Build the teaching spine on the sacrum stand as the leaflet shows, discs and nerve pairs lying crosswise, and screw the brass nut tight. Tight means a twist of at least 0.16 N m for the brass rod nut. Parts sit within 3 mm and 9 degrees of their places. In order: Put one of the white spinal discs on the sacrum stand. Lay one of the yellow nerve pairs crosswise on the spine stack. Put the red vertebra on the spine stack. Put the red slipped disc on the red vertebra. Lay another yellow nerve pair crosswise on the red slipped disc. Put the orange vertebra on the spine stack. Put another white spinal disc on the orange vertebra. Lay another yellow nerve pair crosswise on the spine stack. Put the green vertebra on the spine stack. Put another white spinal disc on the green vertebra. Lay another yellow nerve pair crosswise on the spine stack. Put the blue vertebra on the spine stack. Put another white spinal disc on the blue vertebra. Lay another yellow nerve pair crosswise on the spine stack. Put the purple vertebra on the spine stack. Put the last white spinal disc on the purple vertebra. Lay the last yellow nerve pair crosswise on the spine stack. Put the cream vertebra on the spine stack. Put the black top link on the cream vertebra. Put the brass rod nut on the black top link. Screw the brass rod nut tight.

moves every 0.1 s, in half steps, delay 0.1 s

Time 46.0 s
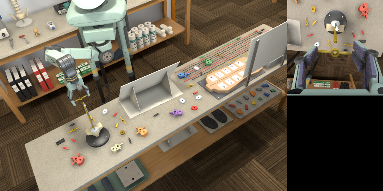C545 R385739489500600500420499440082e338711559

R502500498
R508502488500502500500
R514506479500504500500
R516506478500504500500
R513506483500504500500
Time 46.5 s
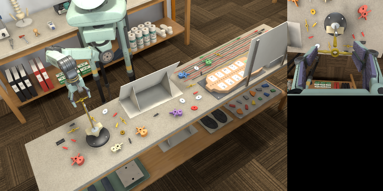C545 R387740486500600500419500442082e340711556

R508508490
R503510495
R500512500
R498514500
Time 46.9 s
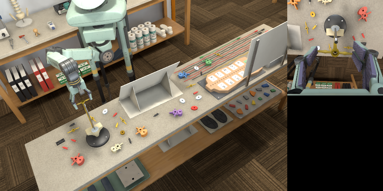C545 R389742484500600500418499443082e341711555

R498518500
R500520500500500498500
R500526500493500493500
R498530500484500489500
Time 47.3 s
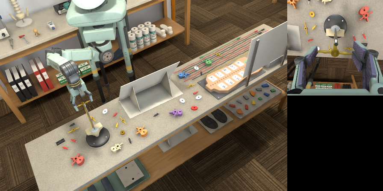C545 R388746484502600498418500443082e338714556

R498538502476500484500
R498542502472500483500
R498544502472500481500
R498544502472500481500
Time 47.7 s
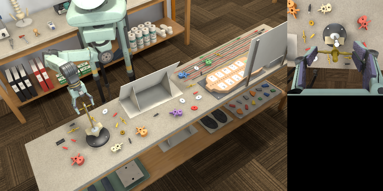C545 R388755485513597478418498443082e326724566

R496544503472500481500
R496544503472500481500
R497548505472500481500
R499554504472500483500
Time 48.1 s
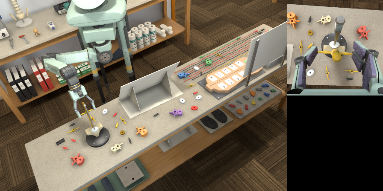C545 R388766486525587458417497444082e317739578

R498568502479500486500
R498582502485500489500
R500588500493500493500
R500590500
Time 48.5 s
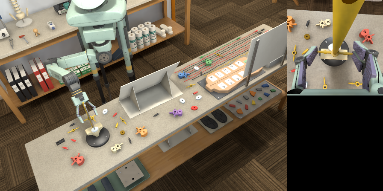C545 R388782486533579448417497444082e313756587

R500574500
R500556502
R500534502
R500518500
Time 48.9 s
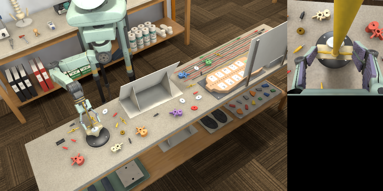C545 R388795486533579447417497444082e313763589

R498508500
hold
R500500500
hold
R500500500500500500510
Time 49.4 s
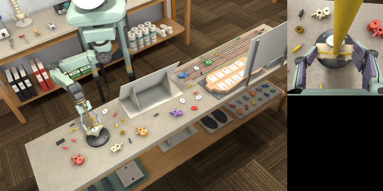C545 R388796486532579447417497444082e313764589

hold
hold
hold
R498498500
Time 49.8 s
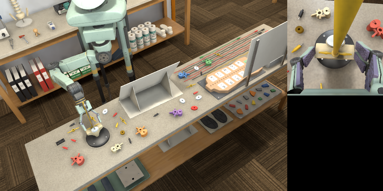C545 R388796486532579447417497444092e313764589

R494486509
R487470519
R476448531500498502500
R464434534501496504495
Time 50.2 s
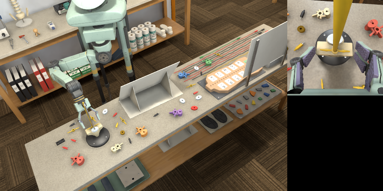C545 R385790490532579448417496444092e312761593

R447450500507490513500
R436476456515482522489
R446502423520478527500
R462520412520476529494
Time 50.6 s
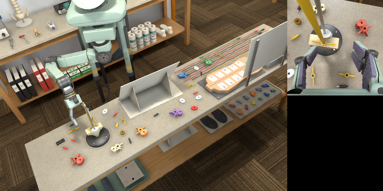C545 R372783483526587458425491434081e313750586

R479530406520474529500
R493536404520474527493
R501540404519474525500
R508542407519476525493
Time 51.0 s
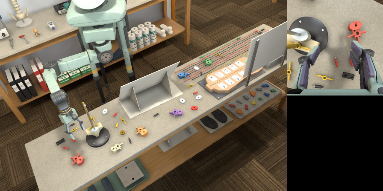C545 R370791463516596477442491419071e325744560

R509542404519474525500
R510542406520474520495
R508538419518478517500
R507530435513482516500
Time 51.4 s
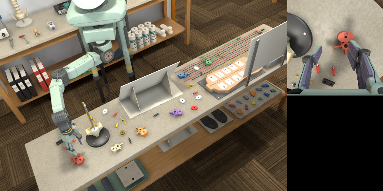C545 R371799444505600495459498409063e349744535

R505520456508488511500
R503512477504494507500
hold
hold
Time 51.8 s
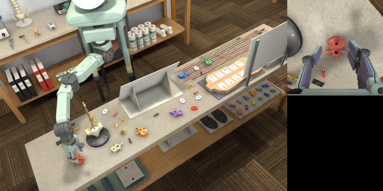C545 R372802438500600500465500406063e361745527

R500500498
hold
hold
R500514498
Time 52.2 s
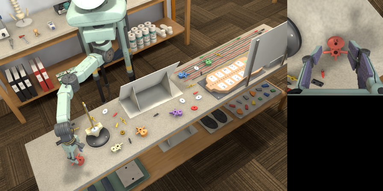C545 R372802437500600500465500406063e361745527

R499528496
R499538496
R500538498
R500530500
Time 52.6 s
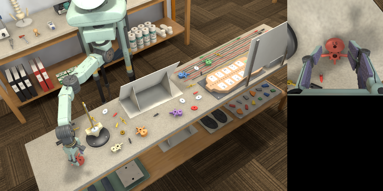C545 R372809437500600500465500406063e362748527

R500518500
hold
R500502500
R500500500500500500484
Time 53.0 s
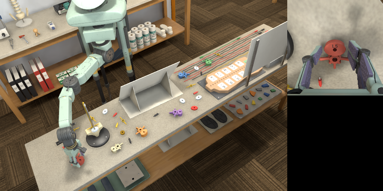C545 R372811437500600500465500406063e362750527

hold
hold
hold
hold
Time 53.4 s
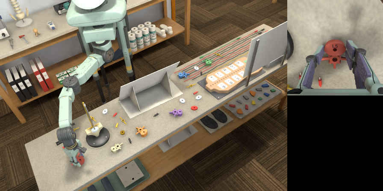C545 R372811437500600500465500406049e362750527

hold
hold
R500500500500500500496
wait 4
R500482500
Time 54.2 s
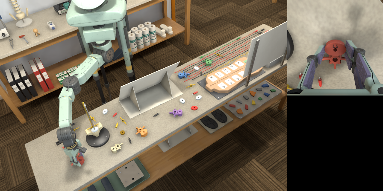C545 R372811437500600500465500406049e362750527

R500460502500502500500
R504430507500506500500
R507408513500510500500
R509398523500516500500
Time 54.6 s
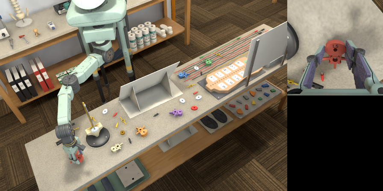C545 R372800438500600499462499407049e360743528

R512394530502522498500
R513398532502524500500
R517396531502524500500
R517396531502524500500
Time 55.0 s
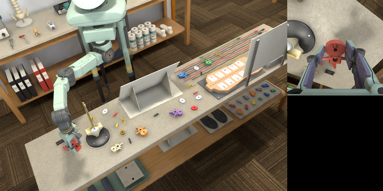C545 R375778444500600499448499415049e357731532

R515398532502522500500
R515400536500522500500
R518400539500524500500
R519404545502526500500
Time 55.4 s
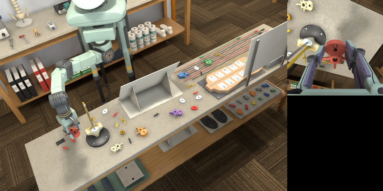C545 R379755452500600499434499425049e357719536

R522408551502524500500
R526414558502524500500
R530422565502524500500
R533438571502520500500
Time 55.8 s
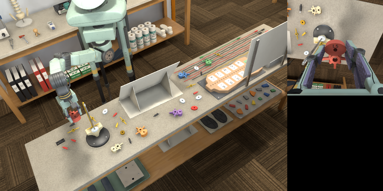C545 R384736463500600500421499439049e356709543

R533458573502514498500e474478534
R529484562502508498500e469492529
R519506545e473500520
R511514524
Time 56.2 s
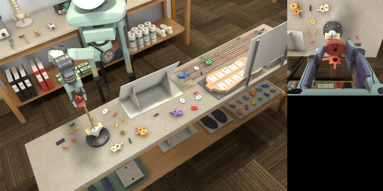C545 R391728477500600499416499446049e350705550

R506512507
R502510500
R500510498500500500500
R498510498
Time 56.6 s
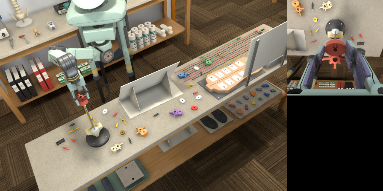C545 R392731479500600500416500446049e349707550

R500508500
hold
R500502500
hold
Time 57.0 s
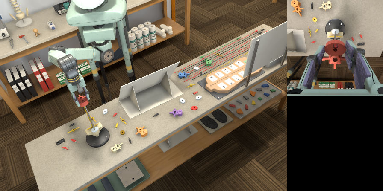C545 R392732479500600500416500446049e348707550

hold
R500508500
R500518500
R500526500
R500532500498498498500
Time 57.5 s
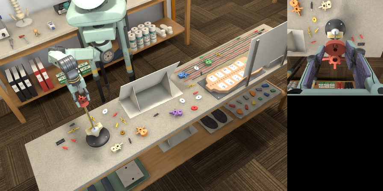C545 R392735479500600500416500446049e347709550

R498532502491498494500
R498530502484500489500
R498530502476500484500
R498536502472500481500
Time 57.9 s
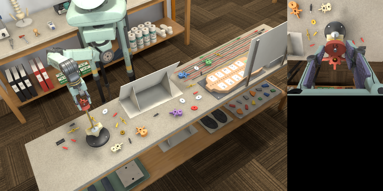C545 R391742480505599491416499446049e338714556

R496538503472500481500
R496538503472500481500
R498538502469500480500
R498538502469500480500
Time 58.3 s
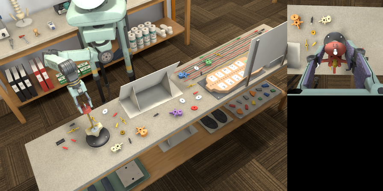C545 R391750480518593469416499446049e325726567

R496540503472500481500
R498540502472500481500
R498544502470500482500
R498548502472500481500
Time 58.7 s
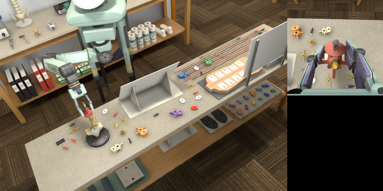C545 R391759481530581450416498446050e316742579

R498564502476500482500
R498580502481500486500
R500586500489500494500
R500588500
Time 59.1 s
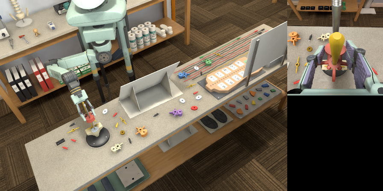C545 R390774482539567437415499447050e313762589

R500576500500500500500
R500560500
R500536500
R500520500
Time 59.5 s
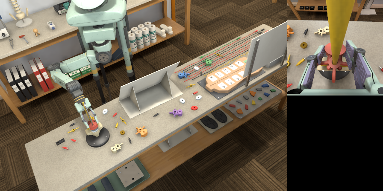C545 R390789482539567436415499447049e314770591

hold
R500502500
hold
hold
R500498500500500500514
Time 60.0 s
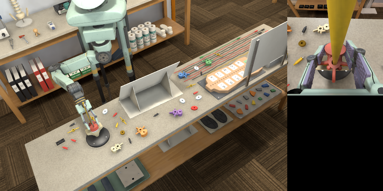C545 R390791482539567436415498447049e314770591

R500498500500500500511
hold
hold
R498500502
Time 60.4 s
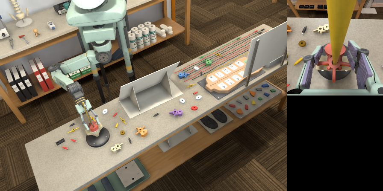C545 R390790482539567436415498447061e314770591

R494490511
R485474526
R472454542
R467438558
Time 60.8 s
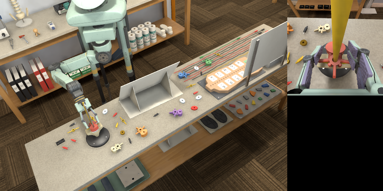C545 R388786485539567436415498447061e313768597

R479428566504500501500
R501428565508502500500
R535430560510504500500
R562436553515506501500
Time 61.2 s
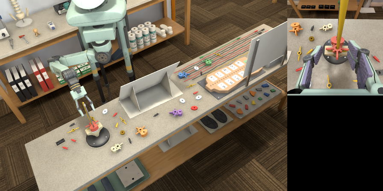C545 R385771499537569438414500448061e311757605

R575438550517506503500
R575440550516506501500
R575438550516506501500
R575438548516508501500
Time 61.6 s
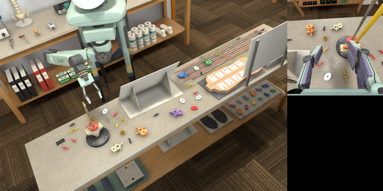C545 R401758510533576444412504453061e313736595

R575438548516508501500
R575438550516506501500
R578438552517506503500e549408451
R579442547515508503500e556432425
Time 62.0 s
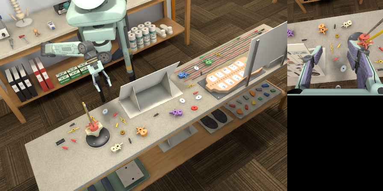C545 R417744521529583452409508459061e321715586

R586448544517510503500e566452395
R593458536517510503503e582464379
R601476525517510503500e599470376
R607492513517510503500e614478377
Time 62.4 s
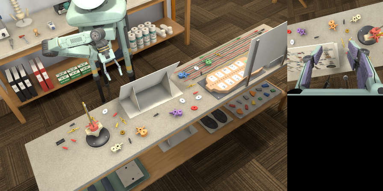C545 R436734530524589460406510467062e339706561

R606512499517510505495e619496384
R602526492517510505500e623518390
R599536484515510503500e619536403
R600542480513508504500e612522430
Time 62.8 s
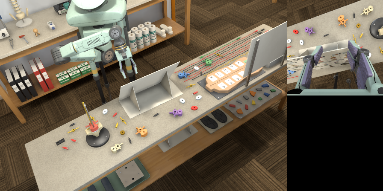C545 R458737529518594471403511476059e365709538

R600544478511508504500e607522446
R598542478511510504500e609528454
R597544476513510504500e603526465
R599544476513510504503e602518477
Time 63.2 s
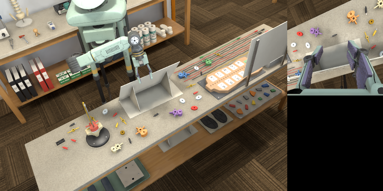C545 R480746524512597479402509484059e389713527

R595542477511508504500
R597542476511508504500
R597542476511510504496
R595542477511510504500
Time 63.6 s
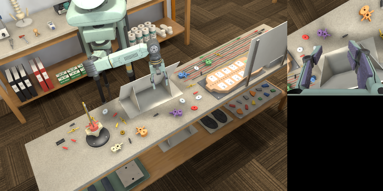C545 R501756519506599488400505492062e412717526

R595542477511510504500
R595542475511510504500
R581536477509508502500
R568530482507506503500
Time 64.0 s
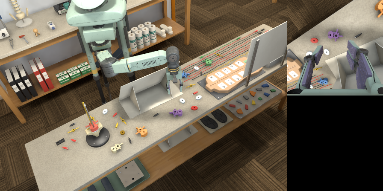C545 R521764514501600497400501500058e436723530

R542520487502504502500
R521510492
R507502493
R501500496500500498500
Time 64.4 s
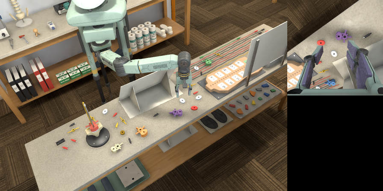C545 R530768512499600500400499502058e444725533

hold
R500500500
hold
B497505500
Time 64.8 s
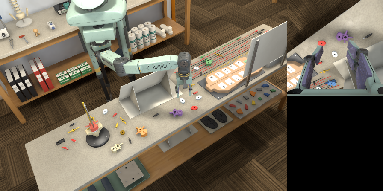C545 R530768512500600500400500502058e444725533

B492514500
B487524500
B483531500
B482532500
